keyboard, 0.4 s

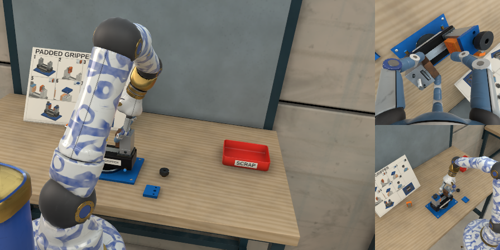R -177 560 1026, -40 92 5, -36 -21 91, 59, tips 0 -38 147, 33 19 146, -32 19 146. Camera 706, 5 45 89, 99 -10 0

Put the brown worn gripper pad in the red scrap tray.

> x23 thumb 0 10 0 index -11 -6 0 middle 11 -6 0
